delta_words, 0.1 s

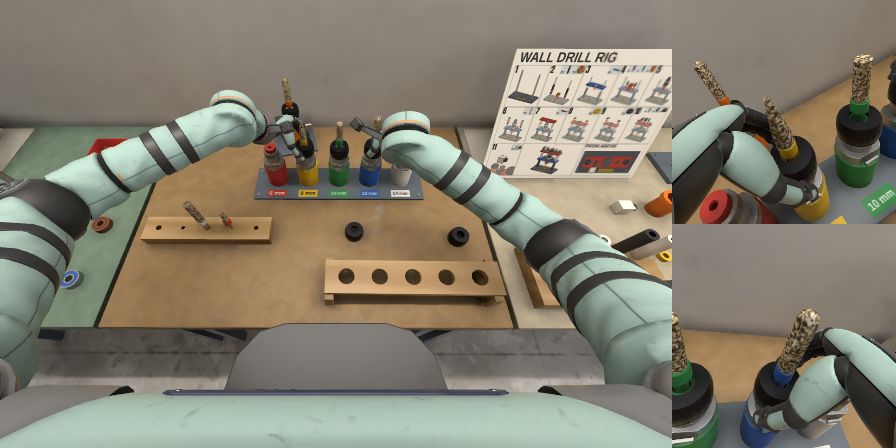R 90 469 467, -38 89 25, 54 -1 84, 49, tips 12 8 104, 19 69 105, 6 69 105. L -77 469 467, 46 89 -5, -7 -2 -100, 50, tips 14 -7 105, 20 -69 106, 6 -69 105. Base. Head 0 56. Camera 1395, 0 87 48, 100 0 0

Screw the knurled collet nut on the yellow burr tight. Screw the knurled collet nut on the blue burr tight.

R right 2 up 1 tipnear 1 ccw 24 tipleft 1 open 3t501499500i500502500m500503500 L right 2 away 1 tipaway 1 ccw 25 open 3t499501499i500497500m499497500 B500500500
